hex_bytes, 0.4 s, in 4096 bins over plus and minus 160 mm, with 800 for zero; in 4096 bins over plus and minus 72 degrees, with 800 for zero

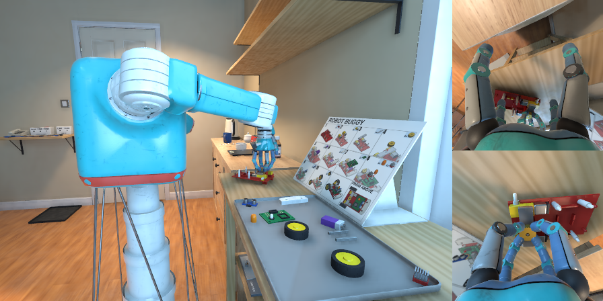R 152 241 943, -1 100 0, -17 0 99, 18, tips 0 -15 123, 15 0 122, 0 16 123, -16 0 122. L 189 198 1114, 0 100 0, 85 0 53, 126, tips 0 73 123, 72 0 123, 0 -73 123, -72 0 123. Base. Camera 1111, 0 17 98, 100 1 0

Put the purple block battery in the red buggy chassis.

8008067FE802801530F8E8008008008008008008008007F3800800800800800800800800800000800800800800800800800800800800800800800800800
